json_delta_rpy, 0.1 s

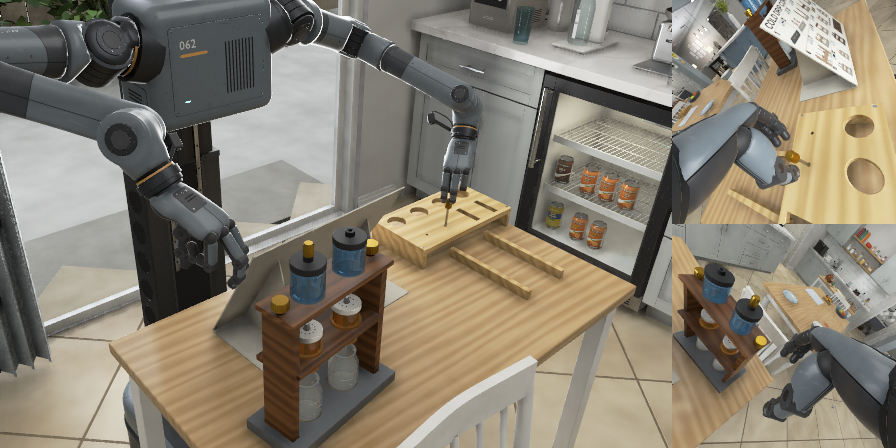R 531 -285 372, 0 0 -100, 91 42 0, 73, tips 17 2 123, 28 91 124, 6 92 124, -13 40 66. L 338 522 153, 0 0 -100, -59 81 0, 40, tips 17 -19 123, 26 -75 124, 6 -75 125, -13 -40 66. Base. Camera 1259 -703 937, -64 58 -51, 66 75 3

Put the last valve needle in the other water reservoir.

{"left": {"position": {"x": 0.1, "y": 0.0, "z": -5.2}}}
